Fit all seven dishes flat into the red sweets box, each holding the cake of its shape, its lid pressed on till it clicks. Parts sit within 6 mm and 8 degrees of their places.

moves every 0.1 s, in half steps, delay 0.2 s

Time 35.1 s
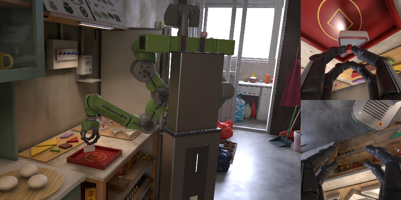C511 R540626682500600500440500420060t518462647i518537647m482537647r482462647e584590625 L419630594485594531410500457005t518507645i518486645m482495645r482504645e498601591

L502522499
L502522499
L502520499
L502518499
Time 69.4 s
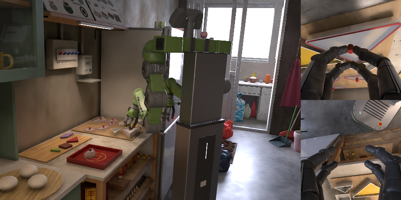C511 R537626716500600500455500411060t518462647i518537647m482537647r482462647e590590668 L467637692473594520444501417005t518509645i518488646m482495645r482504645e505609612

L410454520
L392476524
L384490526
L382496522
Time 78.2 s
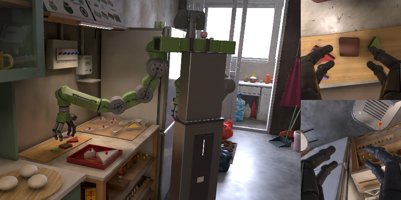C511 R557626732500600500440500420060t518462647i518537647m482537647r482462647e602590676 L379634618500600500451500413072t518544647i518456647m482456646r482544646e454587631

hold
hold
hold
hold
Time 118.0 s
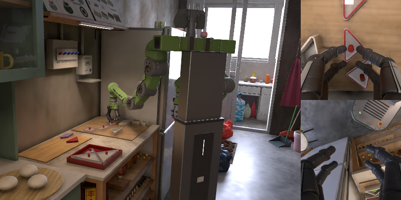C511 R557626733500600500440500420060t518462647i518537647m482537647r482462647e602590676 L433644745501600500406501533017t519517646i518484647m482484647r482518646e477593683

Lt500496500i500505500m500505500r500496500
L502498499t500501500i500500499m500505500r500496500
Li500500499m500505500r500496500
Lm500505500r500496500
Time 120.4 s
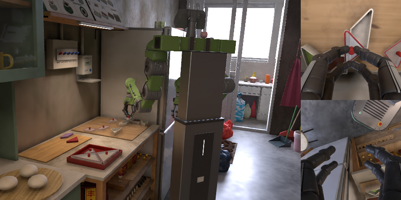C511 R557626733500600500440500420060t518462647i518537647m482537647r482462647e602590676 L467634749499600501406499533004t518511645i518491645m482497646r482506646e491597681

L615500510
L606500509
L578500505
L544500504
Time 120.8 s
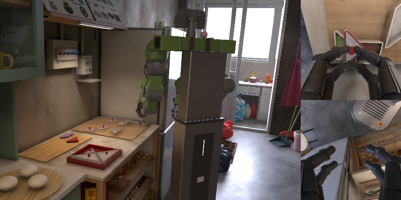C511 R557626733500600500440500420060t518462647i518537647m482537647r482462647e602590676 L492634751499600500406499533004t518511645i518491645m482497646r482506646e501599680

L518500500
hold
L501498497
Le499470494
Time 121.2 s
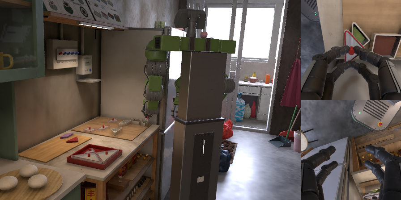C511 R557626734500600500440500420060t518462647i518537647m482537647r482462647e602590676 L501634752500600500406500533004t518511645i518491645m482497646r482506646e505599680

Le499470494
Le499470494
L499498498
L498498496
Le498470492
Le499470494
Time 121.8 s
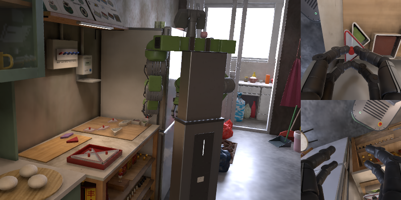C511 R557626733500600500440500420060t518462647i518537647m482537647r482462647e602590676 L501634752500600500406500533004t518511645i518491645m482497646r482506646e505599680

Le499470494
Le499470494
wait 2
L495502498
L489506496
L483508492
L478510491502498499500
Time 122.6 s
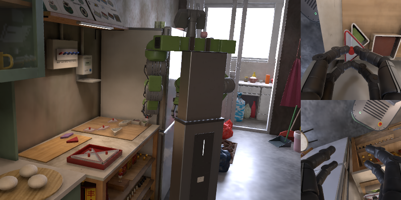C511 R557626733500600500440500420060t518462647i518537647m482537647r482462647e602590676 L500635752500600500406500533004t518511645i518491645m482497646r482506646e505599680

L483512492
L488512494
L494514496
L499514498
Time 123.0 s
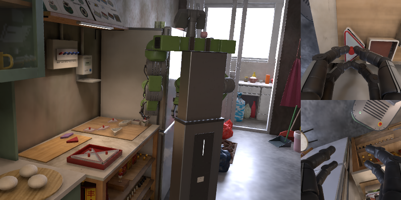C511 R557626733500600500440500420060t518462647i518537647m482537647r482462647e602590676 L497637751501600501405501533004t518511645i518491645m482497646r482506646e503601678

L499512498
L499512498
L499512498
L501512497
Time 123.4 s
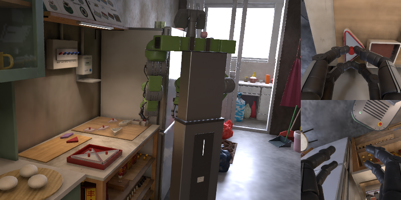C511 R557626733500600500440500420060t518462647i518537647m482537647r482462647e602590676 L496640751501600501405501532004t518511645i518491645m482497646r482506646e503602677

L500514496
L500518496
hold
hold
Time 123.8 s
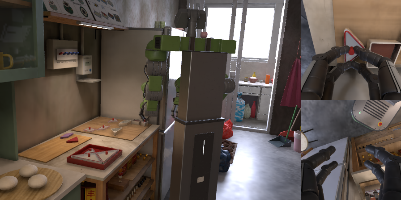C511 R557626733500600500440500420060t518462647i518537647m482537647r482462647e602590677 L496641751501600501405500532004t518511645i518491645m482497646r482506646e503602677

L500504496
L497486495
L489454490500498500500
L475428481503492501500
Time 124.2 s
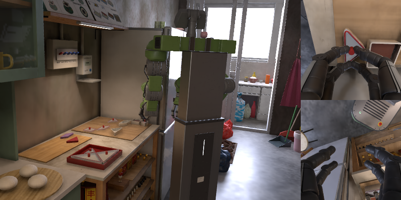C511 R557626733500600500440500420060t518462647i518537647m482537647r482462647e602590676 L496641751501600501405500533004t518511645i518491645m482497646r482506646e503602677

L450436460500484500500
L422454442500478500500
L404476433500474500500
L399494431498472501500
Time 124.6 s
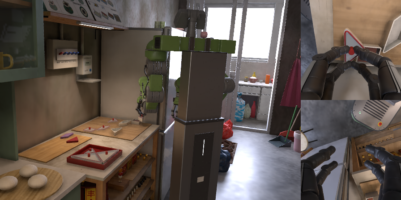C511 R557626734500600500440500420060t518462647i518537647m482537647r482462647e602590676 L490630746500600501404500527004t518511645i518491645m482497646r482506646e501596675

L398500429498472501500
L398500429498470501500
L400500428498470501500
L401500425498472501500
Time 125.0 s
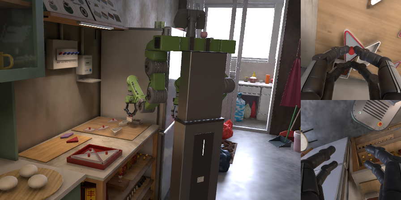C511 R557626733500600500440500420060t518462647i518537647m482537647r482462647e602590677 L465627730501600502400501504004t518511645i518491645m482497646r482506646e496593665

L403498422498472501500
L406500418498470501500
L411500414499470503500
L416498407497472504500
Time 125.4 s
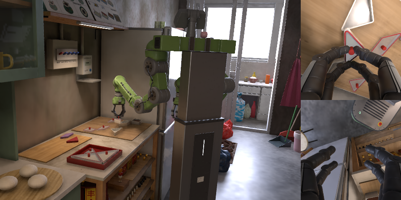C511 R557626733500600500440500420060t518462647i518537647m482537647r482462647e602590676 L444627714501600502402501482004t518511645i518491645m482497646r482506646e491592660

L424498401496472502500
L432498397498470501500
L440500391498470501500
L447498388498470501500
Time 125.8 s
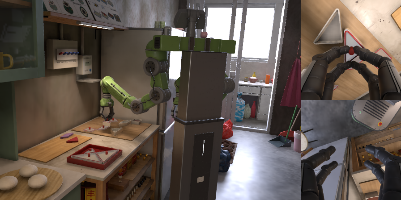C511 R557626733500600500440500420060t518462647i518537647m482537647r482462647e602590676 L428627696500600501407501464004t518511645i518491645m482497646r482506646e486592655

L454498384498472501500
L462498383499472503500
L474498380498470501500
L489498379498470501500
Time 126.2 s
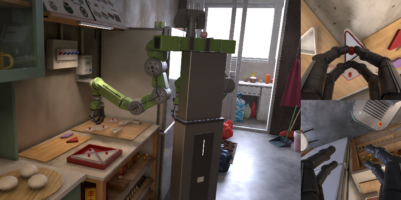C511 R557626733500600500440500420060t518462647i518537647m482537647r482462647e602590677 L414627669501600501419501442004t518511645i518491645m482497646r482506646e483591648

L520498384498472501500
L551500392498472501500
L570500400497470499500
L580500402497470499500
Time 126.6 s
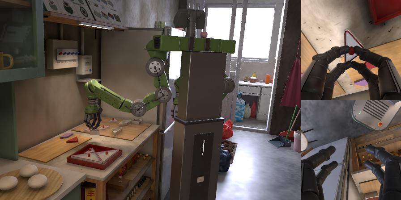C511 R557626733500600500440500420060t518462647i518537647m482537647r482462647e602590677 L415627644500600501433501425004t518511645i518491645m482497646r482506646e485592641

L583502403497472499500
L580506407497472499500
L577508410497472499500
L572508417499474498500
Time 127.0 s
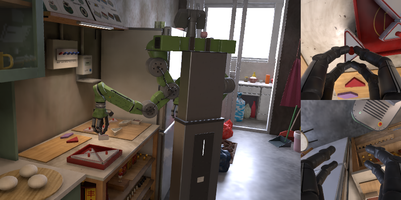C511 R557626733500600500440500420060t518462647i518537647m482537647r482462647e602590677 L431627622499600501451501413004t518511645i518491645m482497646r482506646e500592639

L551504440498482496500
L530502466498490496500
L513502485
L505500496497498499500
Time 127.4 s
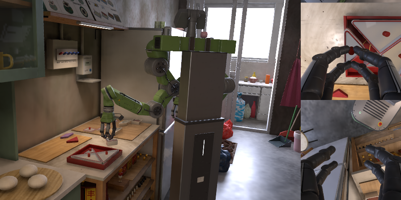C511 R557626733500600500440500420060t518462647i518537647m482537647r482462647e602590677 L443628608499600501465501406004t518511645i518491645m482497646r482506646e508593640

hold
hold
hold
hold
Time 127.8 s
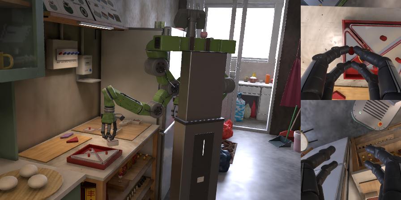C511 R557626733500600500440500420060t518462647i518537647m482537647r482462647e602590677 L445628606500600500468500405004t518511645i518491645m482497646r482506646e508593641

L500500500
L501500502
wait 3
L502504499501500502500
L502508499
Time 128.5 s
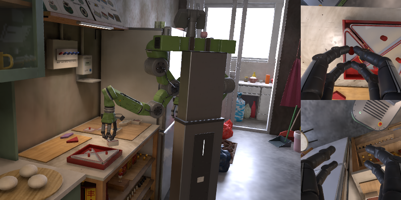C511 R557626733500600500440500420060t518462647i518537647m482537647r482462647e602590677 L445628606500600500468500405004t518511645i518491645m482497646r482506646e508593641

L502514499501500502500
L502518499501498502500e506508504
L502522499501498502500e506506504
L502524499e506506504
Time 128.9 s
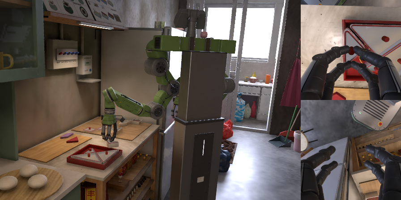C511 R557626733500600500440500420060t518462647i518537647m482537647r482462647e602590677 L445630606499600500467500405004t518511645i518491645m482497646r482506646e509595641

L500522500
L500522500
L500522500
L502522499
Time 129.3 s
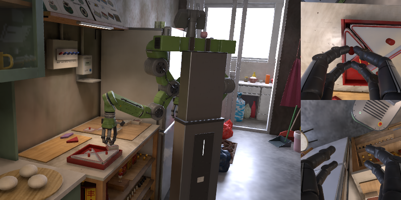C511 R557626733500600500440500420060t518462647i518537647m482537647r482462647e602590677 L445636606499600501468500405004t518511645i518491645m482497646r482506646e510596642

L502516499
L502510499
hold
hold
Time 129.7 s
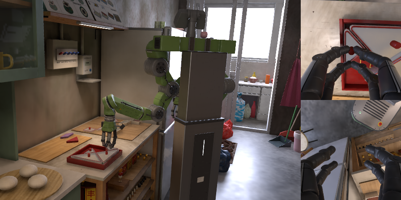C511 R557626733500600500440500420060t518462647i518537647m482537647r482462647e602590677 L445640606499600501468500405004t518511645i518491645m482497646r482506646e510599642

L500502500
hold
Lt500478488i500533479m500534476r500467478
Lt500492497i500513495m500513494r500488495
L502500499t500501500i500500501m500499500r500500501
Lt500501500i500499500r500501500
Lt500501499i500499499m500499499r500501499
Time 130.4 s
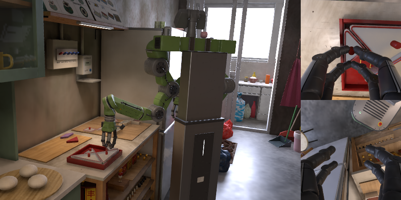C511 R557626733500600500440500420060t518462647i518537647m482537647r482462647e602590677 L445641606499600501468500405005t518512645i518490645m482497646r482506646e510599642

Lt500501499i500498499m500499499r500501498
L500498500t500506500i500495500m500493500r500506499
L500488500t500514501i500487501m500479500r500514500
L499478503500502500500t500518501i500482501m500476500r500519501
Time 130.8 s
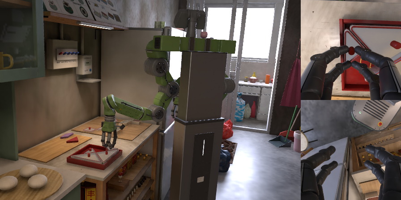C511 R557626733500600500440500420060t518462647i518537647m482537647r482462647e602590677 L445641606499600501468500405010t518514645i518488645m482495646r482509646e511599642

L491472509500506500500t500517501i500483501m500478500r500520501
L479472517500512500500t500509500e488476493
L451484537500528500500t500502500
L425494556500542500500
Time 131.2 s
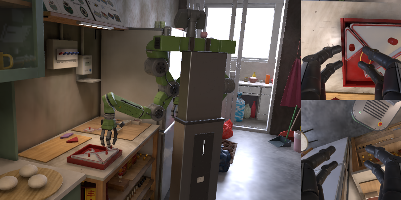C511 R557626733500600500440500420060t518462647i518537647m482537647r482462647e602590677 L444637607499600501466500406044t518532646i518472647m482472646r482526647e510597642

L410500567500550500500
L403498570500552500500
L403498570501554502500
L404498572501554502500
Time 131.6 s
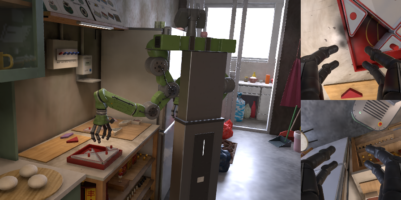C511 R557626733500600500440500420060t518462647i518537647m482537647r482462647e602590676 L430635618500600500442500419052t518534646i518467647m482466646r482534647e501594638

L404498574501552502500
L404498572501552502500
L405498571502554504500
L404496572502554504500
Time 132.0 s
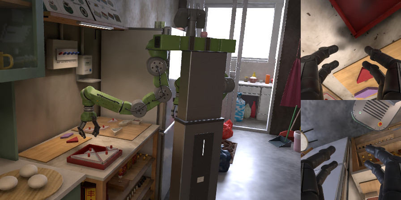C511 R557626733500600500440500420060t518462647i518537647m482537647r482462647e602590676 L411635632501600500417501444052t518534646i518467647m482466646r482534647e482591639

L404496572502554504500
L405496571502554504500
L408496568502550504500
L416496562502546504500
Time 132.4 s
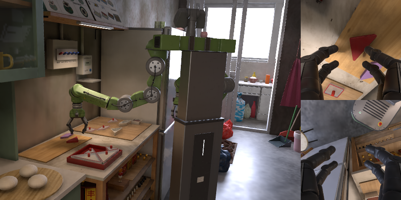C511 R557626733500600500440500420060t518462647i518537647m482537647r482462647e602590676 L387635650501600500401501486052t518534646i518467647m482466646r482534647e462585644

L441496543502534504500
L467496524502520504500
L487496510
hold
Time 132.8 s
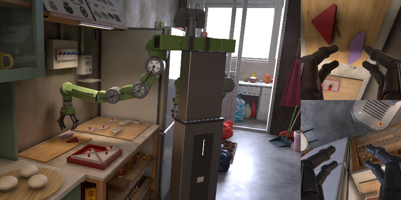C511 R557626733500600500440500420060t518462647i518537647m482537647r482462647e602590676 L370635663502600500402502519052t518534646i518467647m482466646r482534647e445574650

hold
hold
hold
hold
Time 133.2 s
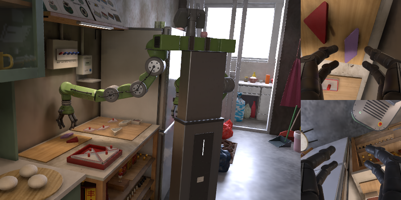C511 R557626733500600500440500420060t518462647i518537647m482537647r482462647e602590676 L368635664501600500403501523052t518534646i518467647m482466646r482534647e444573651

L502508499
L503522496499502503500
L503540496
L504554498
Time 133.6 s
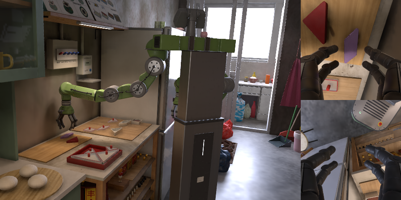C511 R557626733500600500440500420060t518462647i518537647m482537647r482462647e602590676 L368636664501600500403500523052t518534646i518467647m482466646r482534647e444574651

L502546499
L502528499
L502512499
hold
